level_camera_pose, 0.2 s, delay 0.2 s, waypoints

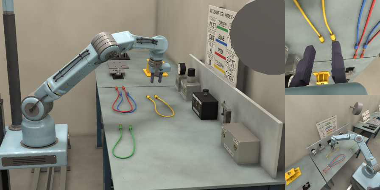R 63 525 1944, -8 97 23, -96 -1 -29, 30. Base. Camera 1519, 1 30 96, 100 -2 0
R516631736492597523404499471030 B500500500

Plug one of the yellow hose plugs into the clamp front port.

R524645750487591539405500469027
